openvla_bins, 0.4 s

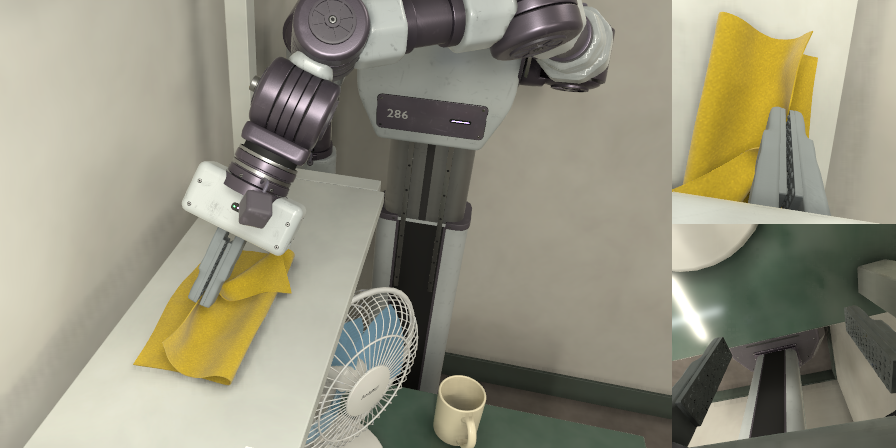R -43 238 1138, -3 82 57, -97 -16 17, 104. L -140 84 634, -44 89 10, -90 -45 0, 2. Camera 919, 4 -82 -57

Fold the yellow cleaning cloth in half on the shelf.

128 128 128 128 128 128 255 117 134 135 132 121 138 0
